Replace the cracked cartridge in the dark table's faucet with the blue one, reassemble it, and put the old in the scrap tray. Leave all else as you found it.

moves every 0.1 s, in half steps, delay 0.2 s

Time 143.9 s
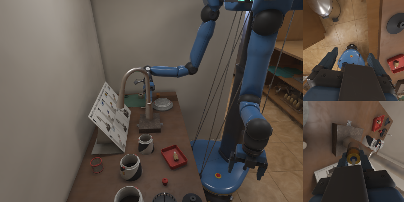C531 R487662515501571429539434435039e566621562 L585662369500600500407500536094e614621441

R498498500500496504500
R498498500501484516500
R498498500499468532500
R500500500500448552500
R500500500499434566500
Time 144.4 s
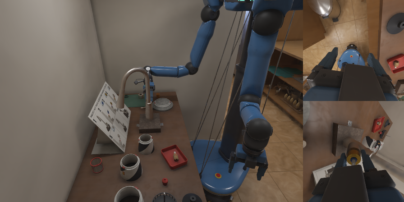C531 R487662515501571430550438439048e566621562 L585662369500600500407500536094e614621441

R500500500498428570500
R500498500498426572500
R500500500498428572500
R500500500498428574500
R500500500498426574500
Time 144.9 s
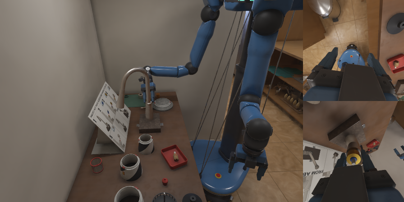C531 R487662515502571429599489491048e566621562 L585662369500600500407500536094e614621441

R500498500500426572500
R500500502500428572500
R500500502498428572500
R502500500498426572500
R500498500498426572500
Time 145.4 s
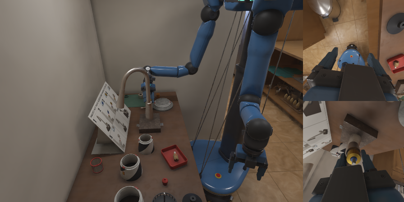C531 R487662515501571430566552554048e566621562 L585662369500600500407500536094e614621441

R500498498498426572500
R500500498498428574500
R502500500498428574500
R502500502500426572500
R500500500500426572500
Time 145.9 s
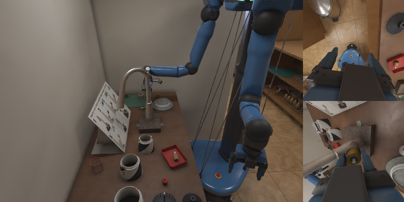C531 R488662515501570429474569568048e567621562 L585662369500600500407500536094e614621441

R500500500498428572500
R500500500498428572500
R500500500498426574500
R500498500498426574500
R500500500498430570500
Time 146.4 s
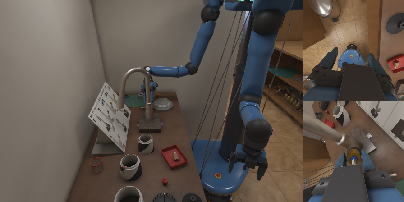C531 R488662515502571429405523521048e566621562 L585662369500600500407500536094e614621441

R500500500499444558500
R500500500501460540500
R500500500500478522500
hold
hold
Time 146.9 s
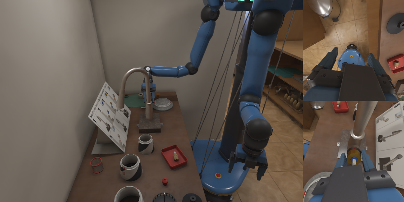C531 R487662515502571430409472469048e566621562 L585662369500600500407500536094e614621441

hold
R500500500500500500496
hold
R500500498500500500460
R500500500500500500460
R502500500500500500490
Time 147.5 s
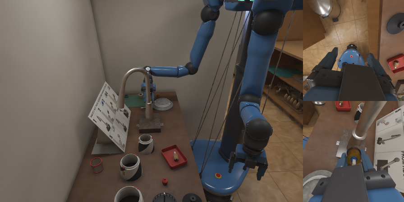C531 R487662515501571429410470469039e566621562 L585662369500600500407500536094e614621441

R502500500500500500490
R502500500500500500490
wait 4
R500500500501508492500
R500500500499516484500
R500500500500522478500
R500500500500526474500
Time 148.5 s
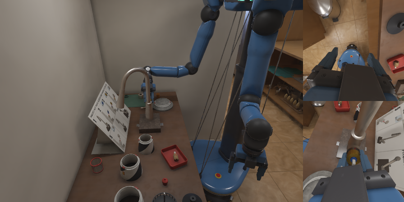C531 R487662515501571429406476474039e566621562 L585662369500600500407500536094e614621441

R500500500500528472500
R500500500500530470500
R500500500500530470500
R500500500500528472500
R500500500500528472500
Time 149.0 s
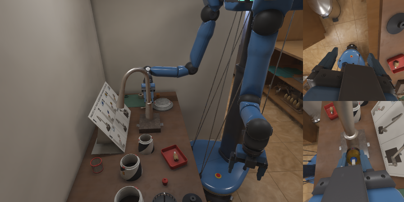C531 R487662515501571429400503501039e566621562 L585662369500600500407500536094e614621441

R500500500500528472500
R500500500500522478500
R500500500501516484500
R500500500501508492500
hold
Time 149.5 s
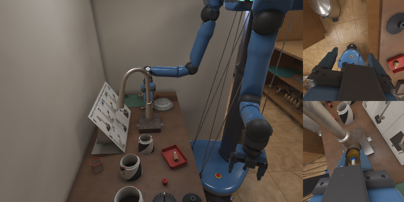C531 R487662515501571429406525523039e566621562 L585662369500600500407500536094e614621441

R500500502500500500500
hold
R500500500500502498500
R500500500500506494500
R502500500501510488500
R502500500499516484500
R502500500500520480500
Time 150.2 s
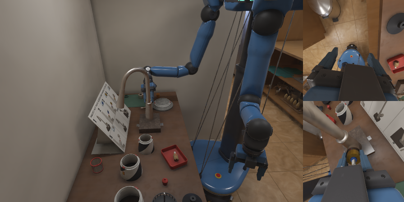C531 R487662515502571429408528527039e566621562 L585662369500600500407500536094e614621441

R500500502500522478500
R500500502500524476500
R500500502500524476500
R500500502500522478500
R500500502501516482500
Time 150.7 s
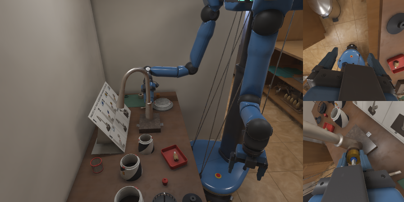C531 R487662515501571429423546544039e566621562 L585662369500600500407500536094e614621441

R500500502501512488500
R500500502500506494500
R500500502500502498500
hold
hold
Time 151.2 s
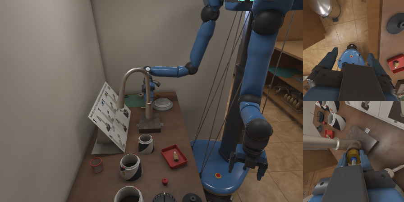C531 R487662515502571429434554553039e566621562 L585662369500600500407500536094e614621441

R500500502500506494500
R500498502501512488500
R500498502499518482500
R500498502500522478500
R500500502500524476500
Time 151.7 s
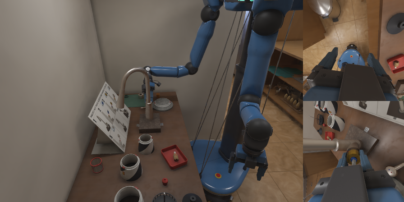C531 R487662515502571429444559558039e566621562 L585662369500600500407500536094e614621441

R498500502500524476500
R500500502499518482500
R500500502501514486500
hold
hold
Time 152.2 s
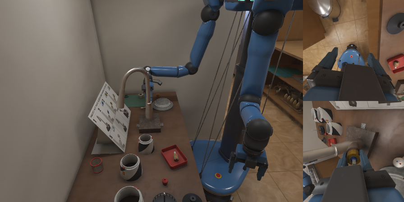C531 R487662515502571429468567567039e566621562 L585662369500600500407500536094e614621441

hold
R500498502501508492500
R500498500501514486500
R500498500500520480500
R500498500500524476500
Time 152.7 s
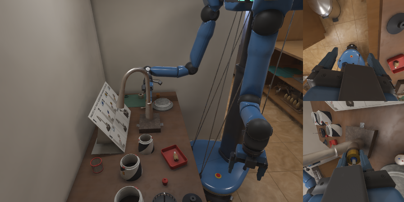C531 R487662515502571429476569568039e566621562 L585662369500600500407500536094e614621441

R500498500500522478500
R500498500501518482500
hold
hold
hold
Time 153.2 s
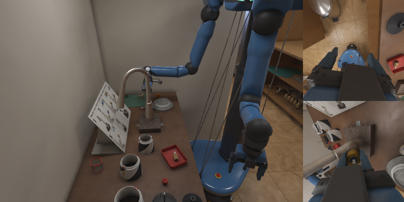C531 R487662515502571429496571571039e566621562 L585662369500600500407500536094e614621441

R500500500501508492500
R500500500501514488500
R500500500499516484500
R500500500499518482500
R500500500500520480500
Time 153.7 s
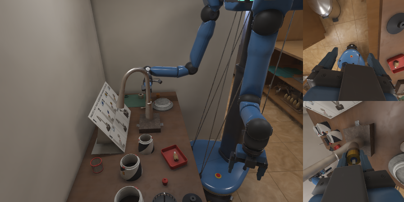C531 R487662515502571429504571571039e566621562 L585662369500600500407500536094e614621441

R502500500501518482500
R502500500501514486500
R500500498501510488500
R500500500501508492500
hold
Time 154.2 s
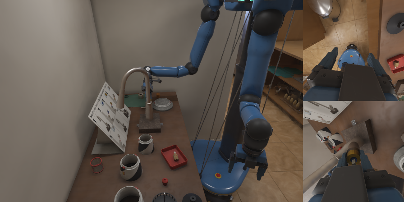C531 R487662515502571429522569569040e566621562 L585662369500600500407500536094e614621441

R500500500500502498500
hold
R500500500500502498514
R500500500500502498510
hold
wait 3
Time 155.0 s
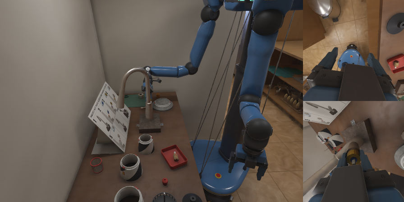C531 R487662515502571429524568569045e566621562 L585662369500600500407500536094e614621441

R500498500500500500506
R502494504
R501490510500498502500
R501484516500496504500
R498478520500496506500
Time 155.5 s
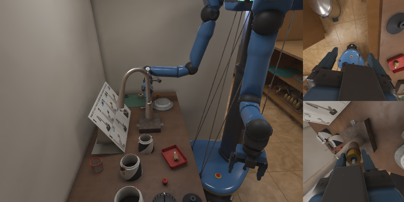C531 R487662516502571430524568569051e566621562 L585662369500600500407500536094e614621441

R500474522500494506500
R500474524500494504500
R502476524500494504500
R502478524500494506500
R501486514
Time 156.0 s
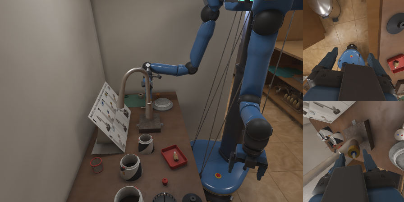C531 R487655522502571429517569570056e566621564 L585662369500600500407500536094e614621441

R502496504
R500500500
hold
hold
hold
R499498508502498502500
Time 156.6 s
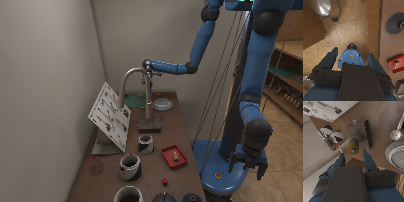C531 R488653524502571429514570570056e566621564 L585662369500600500407500536094e614621441

R497496516504496502500
R489504533510496505500
R484516551516494505500
R478526566522494504500
R476534576528496502500
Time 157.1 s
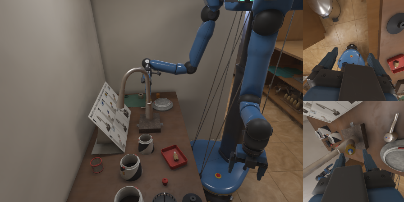C531 R485654531502575434510565575056e564620565 L585662369500600500407500536094e614621441

R475536578530496502500
R475534580530496502500
R473532578530496502500
R473532578530496502500
R475536582530496502500
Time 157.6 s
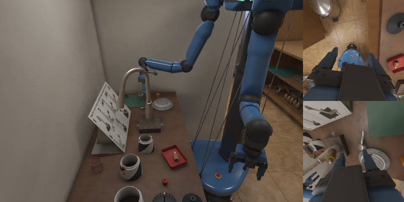C531 R478664553502590457505543590056e556617568 L585662369500600500407500536094e614621441

R479538585530496502500
R477536582530496502500
R475534578530496502500
R477534578530496502500
R480536575528496502500
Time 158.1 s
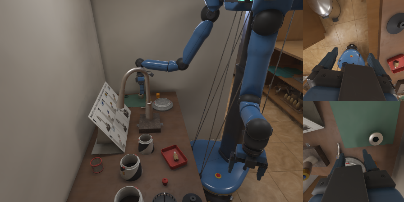C531 R472674575502599483500517599056e549614571 L585662369500600500407500536094e614621441

R483534557522498504500
R487532537514498503500
R495534518508498501500
R500536504
R500536498
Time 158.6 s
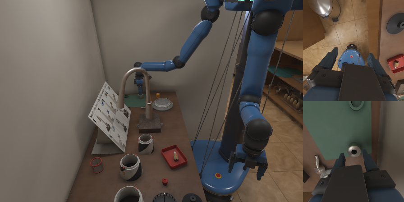C531 R468684589501600500497500600056e545611573 L585662369500600500407500536094e614621441

R500536498
R500530498
R500522498
R498512500
R498504500
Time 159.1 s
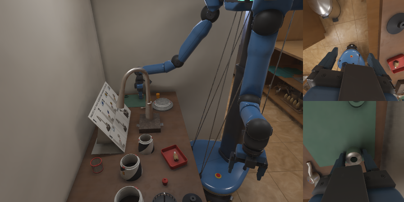C531 R468693588501600500497500600056e542610573 L585662369500600500407500536094e614621441

R500500500
hold
R500500500
hold
R500500500500500500460
R500500500500500500460
R500500500500500500460
hold
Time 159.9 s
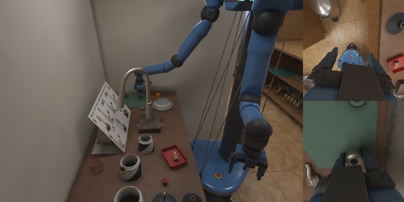C531 R467694588500600500497500600056e542610573 L585662369500600500407500536094e614621441

R502500500500500500460
R502498500500500500490
R500498500500500500490
R500500500500500500490
R500500500
hold
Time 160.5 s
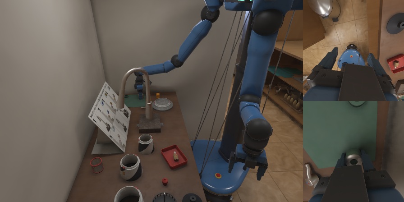C531 R468694588500600500497500600046e542610573 L585662369500600500407500536094e614621441

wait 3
R500490500
R500482500
R500472500
R502464498
R505458492496500500500
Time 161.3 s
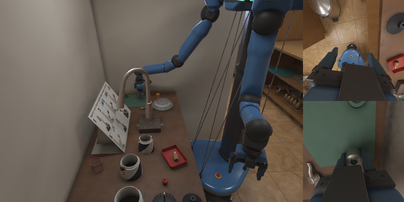C531 R467690588500600500498500600046e543610573 L585662369500600500407500536094e614621441

R510458481492500499500
R513460461486500499500
R519462441480500500500
R520464433474500500500
R520466429472500498500
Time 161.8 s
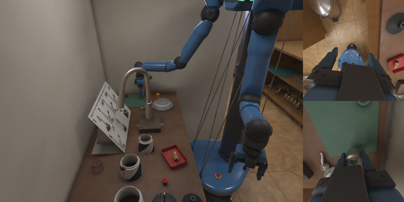C531 R470679580500600490498510600046e549614571 L585662369500600500407500536094e614621441

R518464423472500498500
R521462421472500500500
R524460426472500500500
R526460428470500498500
R526460426470500498500
